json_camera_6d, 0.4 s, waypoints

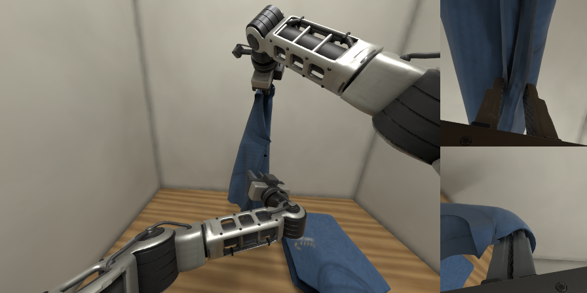R 155 -189 497, 31 22 92, 34 -93 11, 3. L 124 100 533, -16 -31 94, -97 -15 -22, 24. Base. Head 3 18. Camera 621, 0 -95 -31
{"right": {"position": [0.155, -0.189, 0.497], "rotation": [-0.889, -0.279, 0.364, 0.339, -0.934, 0.112], "gripper": 0.003}, "left": {"position": [0.124, 0.100, 0.533], "rotation": [-0.204, 0.940, 0.272, -0.965, -0.147, -0.217], "gripper": 0.024}, "base": [0.000, 0.000, 0.000], "head": [0.054, 0.315]}

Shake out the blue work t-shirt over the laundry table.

{"right": {"position": [0.154, -0.190, 0.496], "rotation": [-0.889, -0.279, 0.364, 0.339, -0.934, 0.112], "gripper": 0.001}, "left": {"position": [0.133, 0.105, 0.524], "rotation": [-0.204, 0.940, 0.274, -0.967, -0.149, -0.209], "gripper": 0.035}, "base": [0.000, 0.000, 0.000], "head": [0.053, 0.316]}
